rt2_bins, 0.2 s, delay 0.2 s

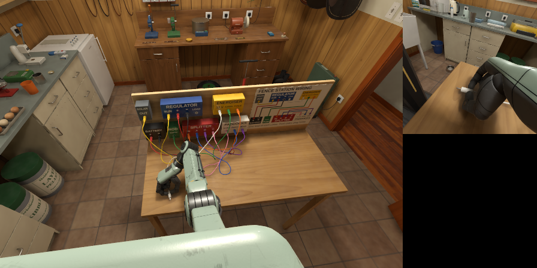R -79 475 12, -1 -42 -91, -100 -6 4, 1, tips 23 41 128, 25 66 131, 8 54 76, -14 51 68. Base. Head 83 48. Camera 40 78 890, 8 66 -74, 99 -12 0

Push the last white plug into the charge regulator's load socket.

0 128 128 128 128 128 128 255 128 128 128 128 128 128 128 128 128 128 128 128 128 128 128 128 128
